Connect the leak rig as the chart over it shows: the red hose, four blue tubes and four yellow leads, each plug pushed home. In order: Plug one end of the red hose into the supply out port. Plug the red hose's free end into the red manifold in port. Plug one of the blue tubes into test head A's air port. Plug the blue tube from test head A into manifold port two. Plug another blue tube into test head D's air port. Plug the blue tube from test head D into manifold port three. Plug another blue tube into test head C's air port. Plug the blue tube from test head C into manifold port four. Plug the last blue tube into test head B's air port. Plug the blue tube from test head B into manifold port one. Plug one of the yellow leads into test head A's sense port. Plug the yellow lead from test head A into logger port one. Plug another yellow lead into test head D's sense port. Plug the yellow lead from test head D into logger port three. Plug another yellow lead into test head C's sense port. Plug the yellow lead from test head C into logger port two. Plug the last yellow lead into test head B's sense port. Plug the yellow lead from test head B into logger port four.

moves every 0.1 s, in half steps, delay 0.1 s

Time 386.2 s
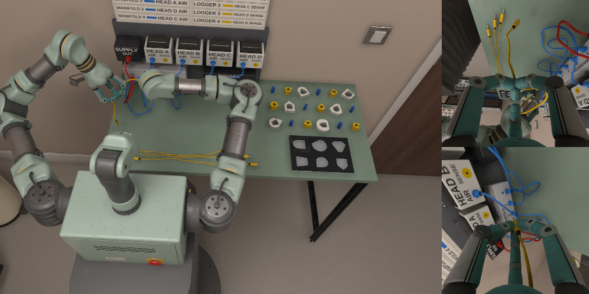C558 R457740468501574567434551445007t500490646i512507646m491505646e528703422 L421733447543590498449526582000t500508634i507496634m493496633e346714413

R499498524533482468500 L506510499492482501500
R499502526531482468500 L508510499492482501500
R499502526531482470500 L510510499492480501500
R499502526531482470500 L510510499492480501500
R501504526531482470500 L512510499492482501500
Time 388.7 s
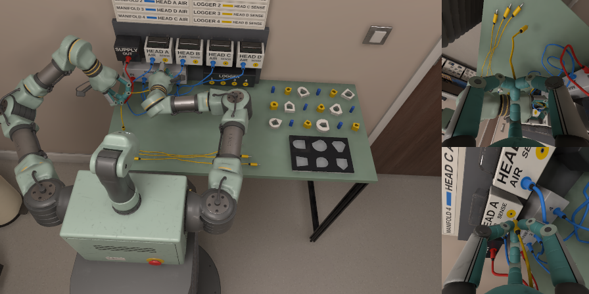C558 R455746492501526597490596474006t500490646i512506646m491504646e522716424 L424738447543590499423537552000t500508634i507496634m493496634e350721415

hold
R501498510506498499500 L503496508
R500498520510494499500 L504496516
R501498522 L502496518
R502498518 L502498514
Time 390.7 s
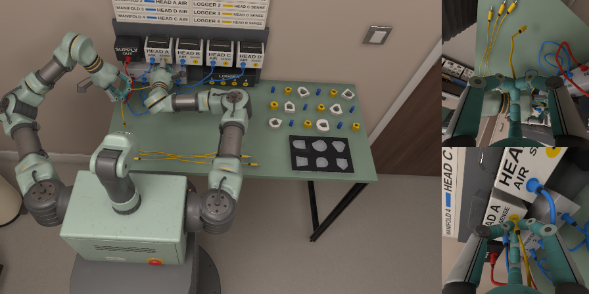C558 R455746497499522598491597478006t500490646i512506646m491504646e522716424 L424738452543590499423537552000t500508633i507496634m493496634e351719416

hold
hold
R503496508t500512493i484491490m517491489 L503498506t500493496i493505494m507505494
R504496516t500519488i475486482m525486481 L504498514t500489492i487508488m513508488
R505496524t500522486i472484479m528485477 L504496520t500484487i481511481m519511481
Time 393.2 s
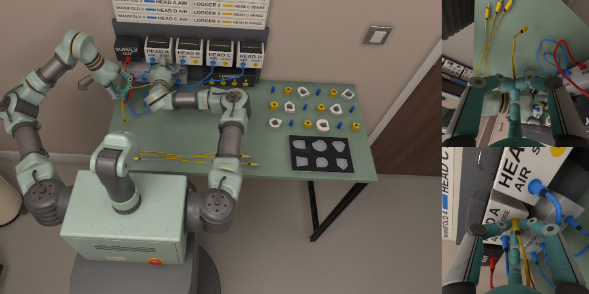C558 R455746500499522598491597478019t500481645i516509645m486508645e522716424 L425738454543590499423537552000t500507633i506496633m494495633e352719417

Rt500496501i509506501m494504501
Ri506503500
Ri503502500m501499500
Ri501500500
R503494494500500502500
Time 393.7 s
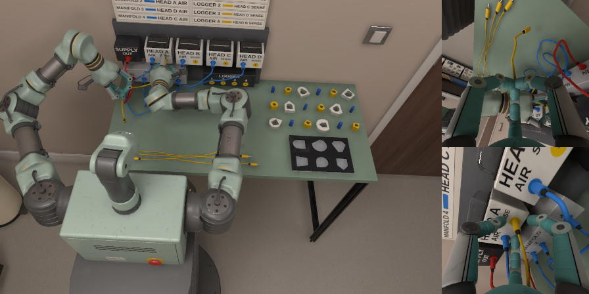C558 R455746500499522598491597478041t500473647i527516647m477514646e522716424 L424738454543590499423537552000t500507633i506496633m494495633e352719417

R503480477498502504500i499499500
R503462457495502509500t500495500i503501500m495503500e512478499 Le502500502
R502444445487506514500t500489500i509505500m490505500
R501436439482508518500i510506500m490506500
R503428439477512525500i505503500m493504500
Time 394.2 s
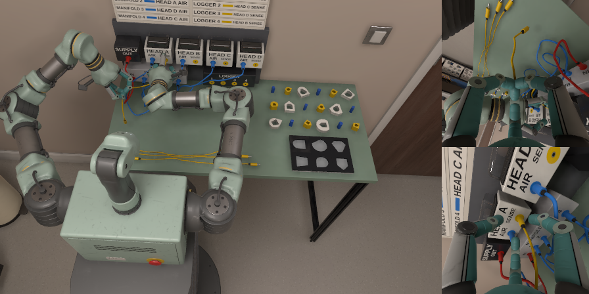C558 R455740494500526597485595474053t500466647i532518647m471517647e523713424 L425738454543590499423537552000t500507633i506496633m494495633e352719417

R507428441473514529500i499500500m498501500
R515438442469516532500
R526452445468516534500i498499500
R536472444468516534500
R546488444470516534500
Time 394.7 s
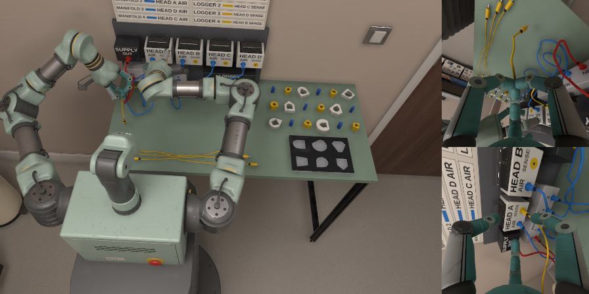C558 R458728481501546589461582458060t500463647i533519647m467519647e527703422 L424738454543590499423537552000t500507633i506496633m494495633e352719417

R552504446469516532500
R556512447469516532500 L504498498
R558514447467516532500 L509496495500498500500
R560514445468516534500 L517496492498494500500
R560512445468516534500 L531496486494486501500
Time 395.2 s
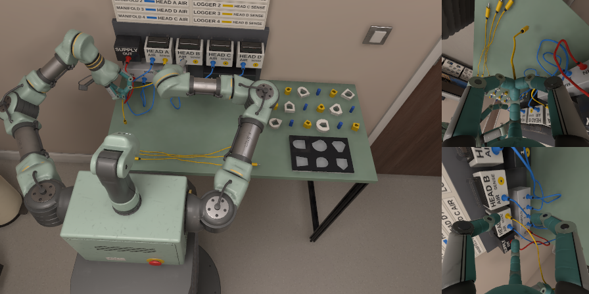C558 R469730470497566575438558448059t500463647i533519647m467519647e539698418 L425738454543590499423537551000t500507633i506496633m494495633e352719417

R560512445470516534500 L544498481490480499500
R558514445469516532500 L558498475488474499500
R558516445469516532500 L567498472486470500500
R556516447467516532500 L573498470484466502500
R557514449468516534500 L575500469484466500500e563520525
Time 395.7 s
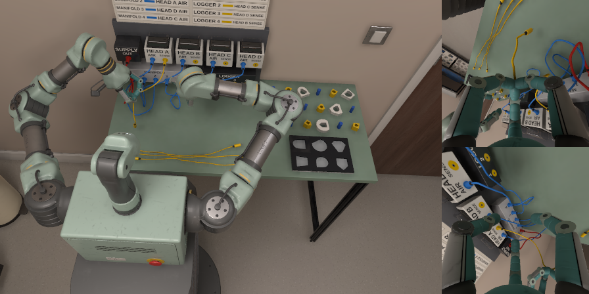C558 R480733459488578561422531446059t500463647i533519647m467519647e556699409 L434738450543590499416540536000t500507633i506496633m494495633e358721420

R557514449468516534500 L565504472486470500500e561524521
R558516447470514534500 L554508476488474499500e548524515
R552522448469514532500 L536516482492482501500
R543526451469514532500 L523524487496490500500
R523534457469516532500 L509530493
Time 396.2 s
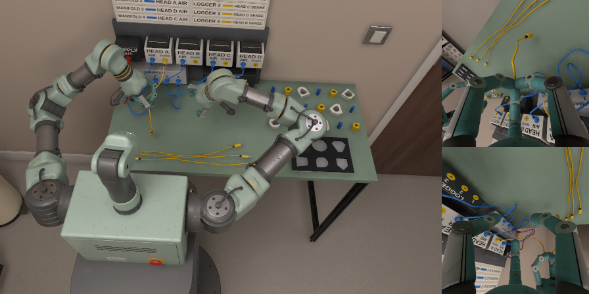C558 R494738446472586542412494454059t500463647i533519647m467519647e572704397 L449740445542591499410542512000t500507633i506496633m494495633e369725424

R506540465470516534500 L504532498
R491550473468516534500 L506530497
R481556476468516534500 L512526497
R475558479469514532500 L524518495
R473558479469516532500 L534512496
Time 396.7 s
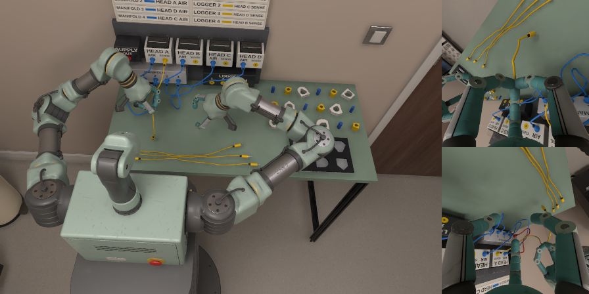C558 R494747440456585527412465468059t500463647i533519647m467519647e579714389 L451747444543590499410542511000t500507633i506496633m494495633e371730423

R471558479470516534500 L542504495500498500500
R471560479470516534500 L544502495
R473560479470514534500 L532498496
R473560479470514534500
R473560479469516532500 L502498498
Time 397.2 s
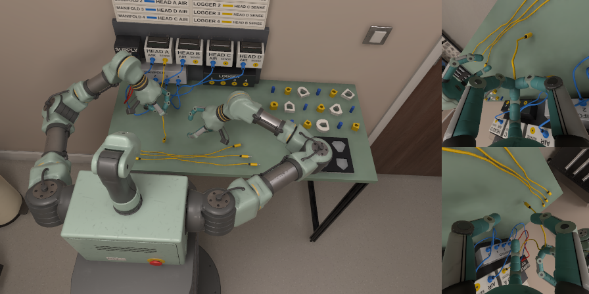C558 R488762435436575513423436492059t500463647i533519647m467519647e581726385 L459749444542591499410542511000t500507633i506496633m494495633e378731425

R471558479471516531500
R480540484480512520500
R489520491491506511500
hold
hold
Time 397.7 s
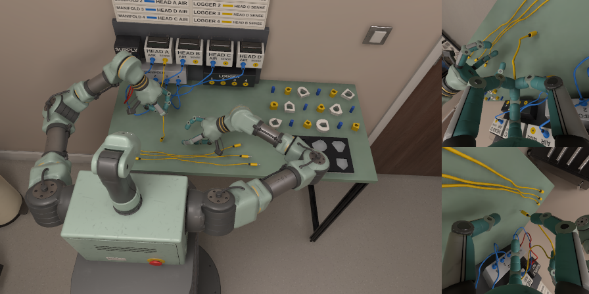C558 R483771432425565508435424509059t500463647i533519647m467519647e581736381 L460749444542591500410542511000t500507633i506496633m494495633e378731425

hold
hold
hold
R496498496 L494496497
R494498497
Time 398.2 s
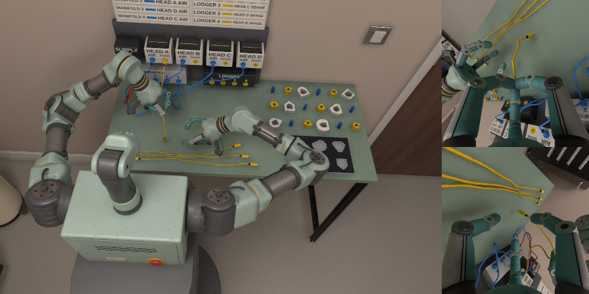C558 R483772432424565508436424509059t500463647i533519647m467519647e581736381 L460749444543591500410542511000t500507633i506496633m494495633e378731425

hold
hold
L498498498
hold
hold
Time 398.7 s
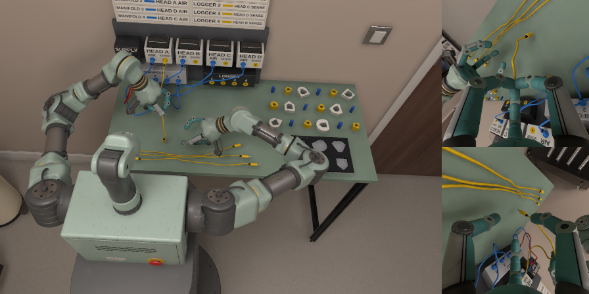C558 R483772432425565508435424509059t500463647i533519647m467519647e581736382 L459749444543591500410542511000t500507633i506496633m494495633e378731425

hold
hold
hold
hold
hold
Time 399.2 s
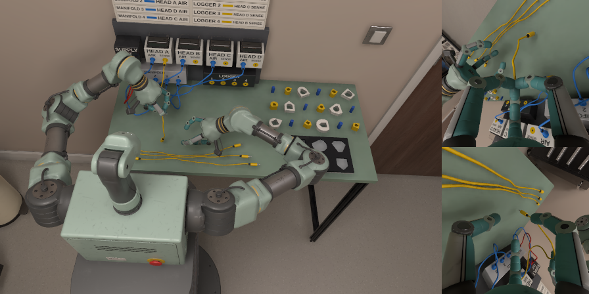C558 R483772432425565508435424509059t500463647i533519647m467519647e581736382 L459749444542591500410542511000t500507633i506496633m494495633e378731425

hold
hold
hold
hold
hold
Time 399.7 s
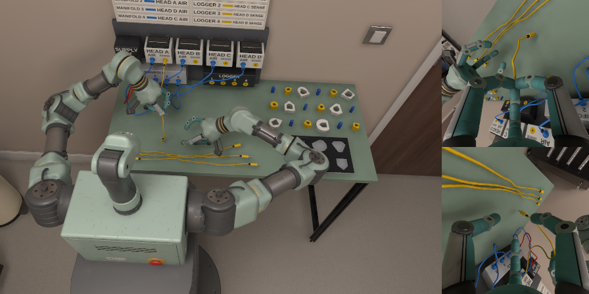C558 R483772432425565508435424509059t500463647i533519647m467519647e581736382 L459749444542591499410542511000t500507633i506496633m494495633e378731425

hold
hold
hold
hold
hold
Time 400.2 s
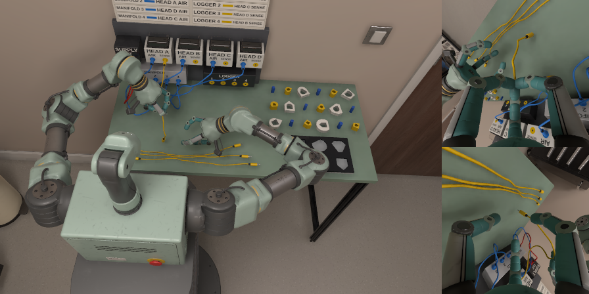C558 R483772432425565508435424509059t500463647i533519647m467519647e581736382 L459749444542591500410542511000t500507633i506496633m494495633e378731425

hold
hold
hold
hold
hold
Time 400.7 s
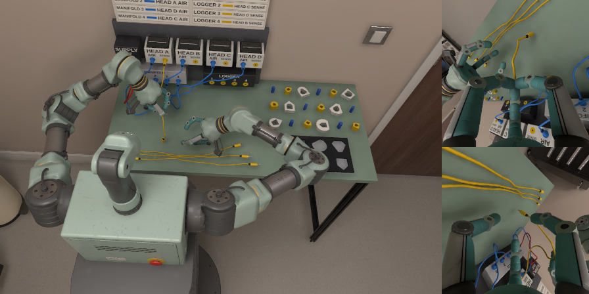C558 R483772432425565508435424509059t500463647i533519647m467519647e581736382 L459749444542591500410542511000t500507633i506496633m494495633e378731425

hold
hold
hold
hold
L500504498
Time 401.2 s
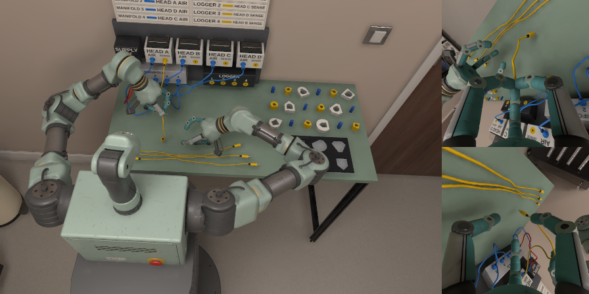C558 R483772432425565508435424509059t500463647i533519647m467519647e581736382 L459749444542591500410542511000t500507633i506496633m494495633e378731425

L502510498
L502516498
L504516498
L502512498
hold
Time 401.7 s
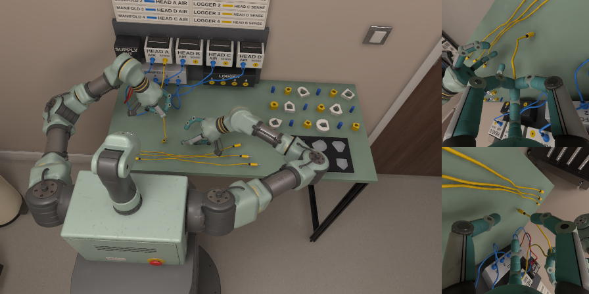C558 R483772432425565508435424509059t500463647i533519647m467519647e581736382 L460752444542591500410542511000t500507633i506496633m494495633e378733425

hold
hold
R477510497503508488500t500505500i496498500m504498500
R457520495507518477500i496497500
R437528495511526471500t500505500i496497500m504498500
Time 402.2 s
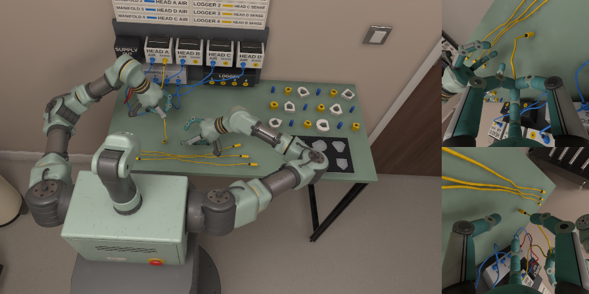C558 R481773432427568510433426510055t500465647i531518647m469518647e581736382 L460752444542591500410542511000t500507633i506496633m494495633e378734425

R433528496512528468500t500505500i496497500m504498500
R432526500513528470500i496498500m504498500
R434524504513526474500t500503499i496498499m504498499
R436522507512522481500t500501500i498499500m502499500
R437520509508516485500
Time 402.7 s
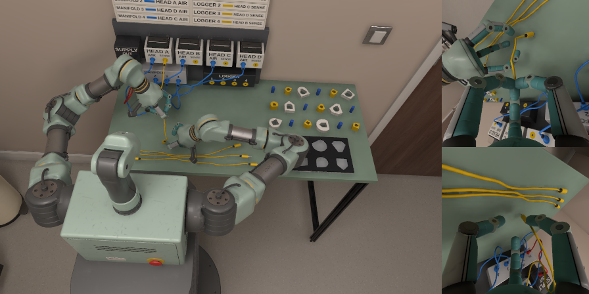C558 R468780432447580529421441518042t500471646i525515646m475515646e568737397 L460752444543591499410542511000t500507633i506496633m494495633e378734425

R439516513505510489500
R443512515
R461506511
R480502504
hold
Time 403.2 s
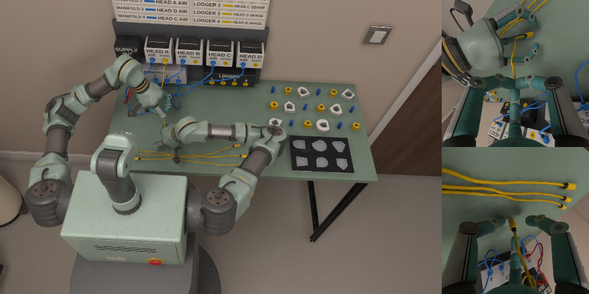C558 R456783435454582534419445521042t500471647i525514647m475515646e553740408 L460752444543590499410542511000t500507633i506496633m494495633e378734425

Rt500504500i496498500m503498500
Rt500505500m504497500
Rt500505500i495497500
Rt500505500i495497500m504498500
Rt500505500i495497500m504498500
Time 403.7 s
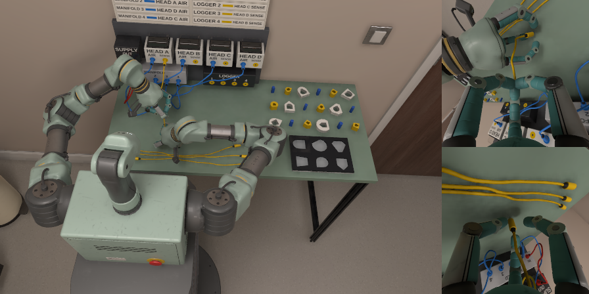C558 R456783435454582534419445521032t500477647i520512647m479512646e552740408 L460752444543590500410542511000t500507633i506496633m494495633e378734425

Rt500505500i495497500m504498500
Rt500505500i495497500m504497500
Rt500505500i495497500m504497500
Rt500505500i495497500m504498500
Rt500505500i495497500m504498500
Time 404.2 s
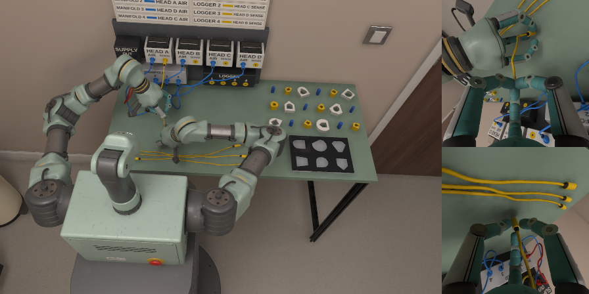C558 R456783435454582534419445521016t500485647i513508647m484509647e552740408 L460752444543590500410542511000t500507633i506496633m494495633e378734425

Rt500500499i499499500m504498500
Rt500500499m504497500
Ri500499499m505497500
Rm505497500
Rm505497500
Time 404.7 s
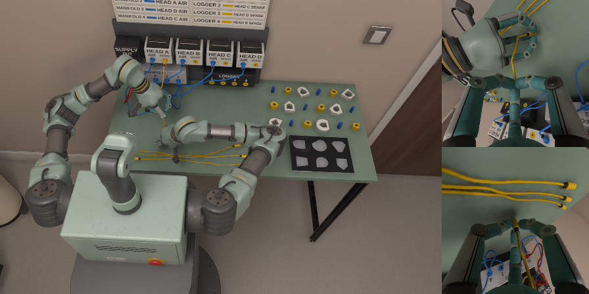C558 R456783435454582534419445521012t500485647i512508648m490506647e552740408 L460752444543590500410542511000t500507633i506496633m494495633e378734425

Rm505497500
Rt500503499i495497498m503498498
Rt500507497i490494495m507496495
Rt500511495i485491491m512494491
R500496498m512494491
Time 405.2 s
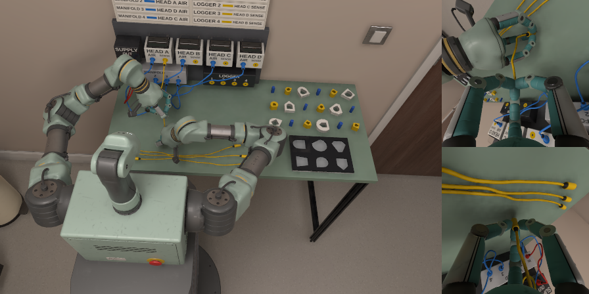C558 R456783435454582534419445521007t500486646i511507647m494503647e552740408 L460752444543590500410542511000t500507633i506496633m494495633e378734425

Rm511494492
Rt500510495m511494493
R500498498
hold
hold
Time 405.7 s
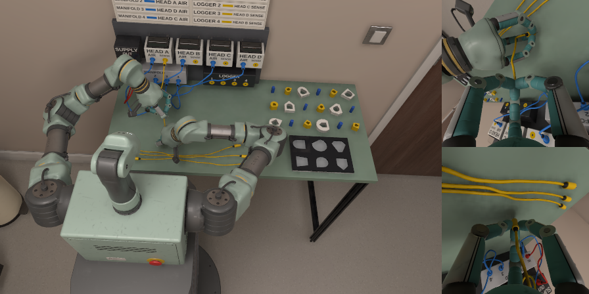C558 R456783436454582534419445521005t500486646i510507646m494502645e553740408 L460752444543590500410542511000t500507633i506496633m494495633e378734425

R512480499507494489500 L468490498
R526460499513486476500 L439484499i481512481m519512481
R532448500520482467500i488490493 L439480499t500494497i490507493m510507493
R530448503522480463500 L468484498t500517509i512494508m488494508
R531452507520480465500 L496488496t500533513i528484512m471484512
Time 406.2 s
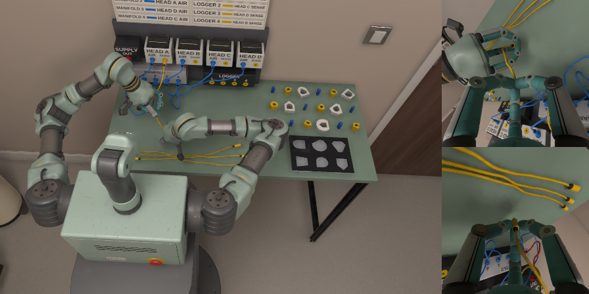C558 R461778436462584538411455510005t500486646i510507646m495502645e553733410 L452750444543590500410542511000t500508634i507496634m494496634e372733423

R536456512520480465500 L512490499t500534511i533481512m467481512
R542458513520480465500t500511495i488490492m510495494 L518492498t500521504m477487506
R548460517520480465500 L518488496i511494502
R561458519520480465500 L510472497
R575458522520480465500 L502452498t500502500
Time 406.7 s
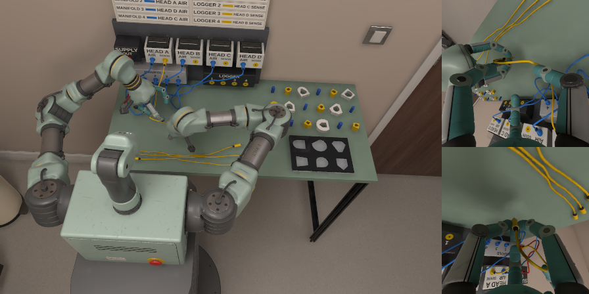C558 R469769439476586546403477492005t500486646i510507646m495502645e552719413 L454749444543591499410542511071t500543647i538478646m462478647e373731424

R593458524520480465500 L492428499
R605460524520480465500 L484414498500502500500
R601466525520480465500 L473410497502508500500
R583472523522480465500 L467418496504514502500e484438500
R557484522522480465500 L465436492506524503500e484448498
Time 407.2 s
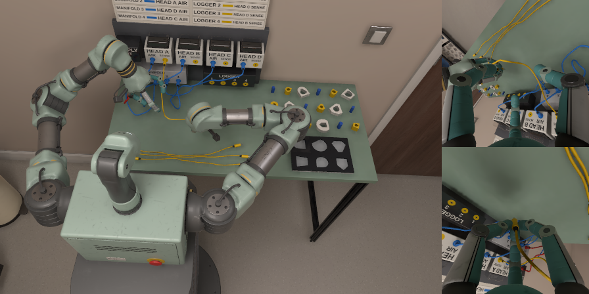C558 R489761445490582556403505476005t500486646i510507646m495502645e564711405 L452734444543591499410542512074t500544647i539478647m461477646e373720425

R537492520522480463500 L465454490511532505500
R520498520522480463500 L466468488513538505500
R508504517522480463500 L468480486515542506500
R502506516522480465500t500511494i489489492 L468484484513544507500
R502506514522480465500 L468484484513546507500
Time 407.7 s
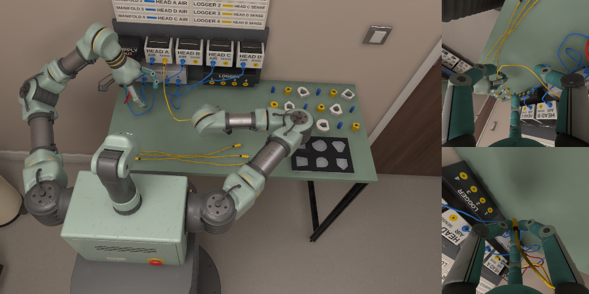C558 R498760450502572570415538464005t500486646i510507646m495502645e567712402 L444724442538592496416537539074t500544647i539478647m461477646e368710424

R502508514522480465500 L470484483515546506500
R502508516522480463500 L470484483515546506500
R502508516522478463500 L470486483515544506500
R502506516522478463500m509496495 L468486486515544506500
R504508514522478465500 L468486486515544506500
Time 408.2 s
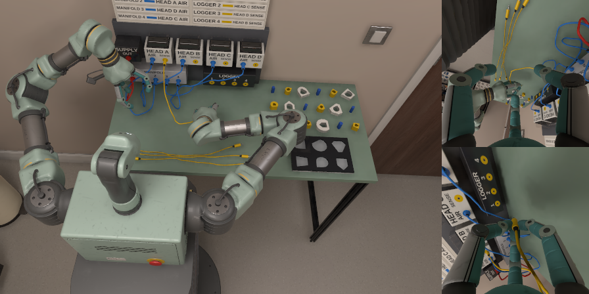C558 R499762455508558581435565460005t500487646i510507646m495502645e564716405 L437722439532594494433527569074t500544647i539478647m461477646e363703422

R506508515522480465500 L470484483515546506500
R506512519522480465500 L472484483515546506500
R507512525522480463500 L472484483513546507500
R508516533522478463500 L472486485513544507500
R511518541522478465500 L472486485515544506500
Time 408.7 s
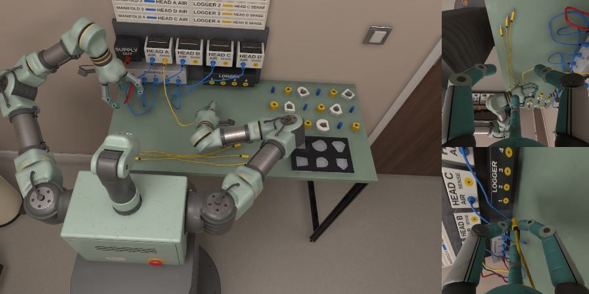C558 R500764459508543590459584463005t500487646i510507646m495503645e564721405 L431719437526596495457517589074t500544647i539478647m461477646e359696418

R512522551520480467500 L472486483515544506500
R511524557519482472500i489488492 L470484483515546506500
R507524564513486476500 L470484483515546506500
R506524568510490483500e476490519 L472484485513542507500
R502522570 L479488488509530505500
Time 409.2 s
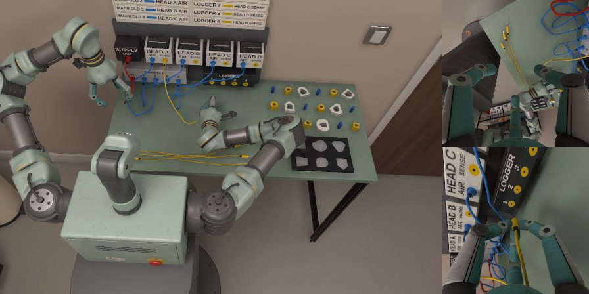C558 R502769473503527596487595473005t500487646i510506646m495502645e563722405 L424716434520598498493504600074t500544647i539478647m461477646e354690414

R500520572
R500520574
R500518570
R499512548
hold
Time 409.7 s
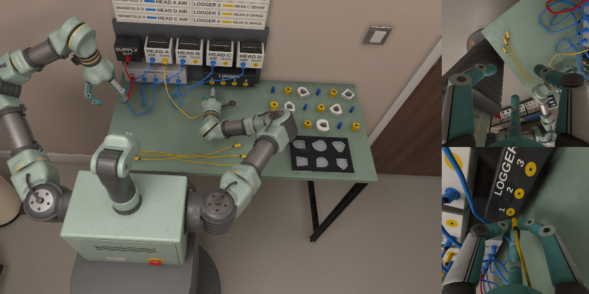C558 R502774489502526597489596475005t500487646i510506646m495502645e557721409 L422715433518598498503501600074t500544647i539478647m461477646e352687413

Rt500512494i489487492m508496496
hold
hold
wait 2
L502498498
L504498498
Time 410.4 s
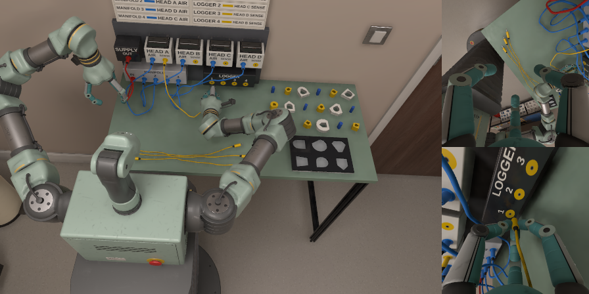C558 R502775491502526597489596474005t500487646i511506647m495502646e556721410 L422715433518598498503501600074t500544647i539478647m461477646e352687413

hold
hold
hold
hold
R496500502512504499500i488487491m507497496
R493504507522508498500
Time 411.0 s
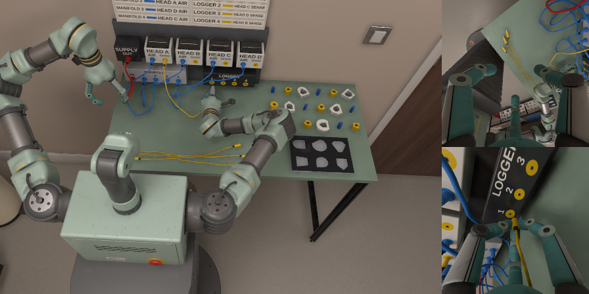C558 R502775491502526597489596474005t500487646i511506647m495502646e556721410 L423715433518598498503501600074t500544647i539478647m461477646e353687413

R487508512528510499500e461558514
R489504511530512499500
R491502507522508499500
hold
L500498496
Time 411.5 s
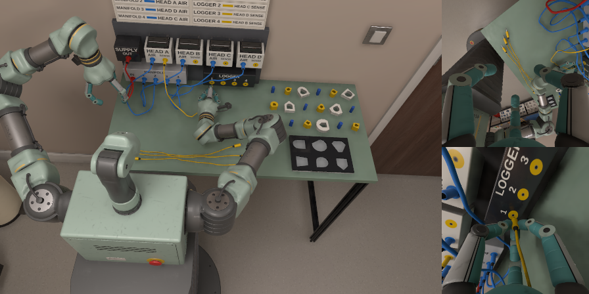C558 R501776493509509599489599492005t500487646i511506647m495502646e550731412 L423715433518598498503501600074t500544647i539478647m461477646e353687413

L500498496502500500500
hold
hold
R502498500
R502498504
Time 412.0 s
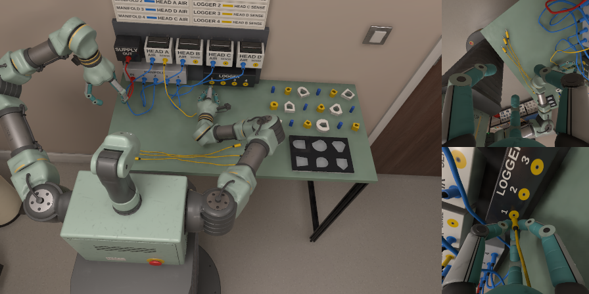C558 R500776493509507599489599494005t500487646i511506647m495502646e549732412 L423715433518598499503500600074t500544647i539478647m461477646e353688413

R503496506m506497497
R501496508
R501496508
R499496508500502500500
R501496506
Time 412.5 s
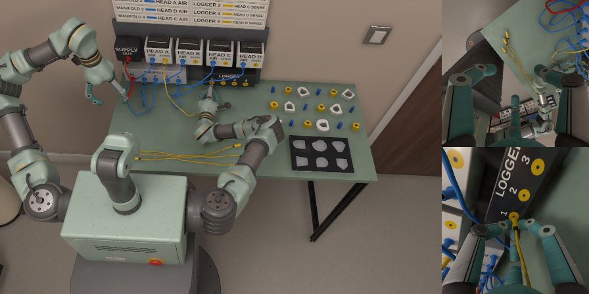C558 R501776495509507599489599494005t500487646i511506647m495502646e549732413 L423715433518598499503500600074t500544647i539478647m461477646e353688413

hold
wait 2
R500496500
R500496502
hold
hold
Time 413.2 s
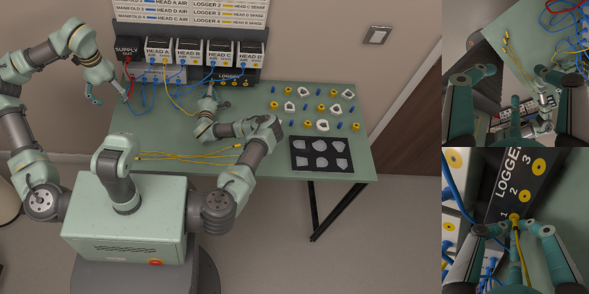C558 R501776496510507599489599494005t500487646i511506647m495502646e548732413 L423715433518598499503500600074t500544647i539478647m461477646e353688413

hold
R501496508t501518489i481483484m514492490
R500496518t501524484i474479476m521488482
R499496526i474479476m521488483
R499496528m520488484
R501496524m519488486
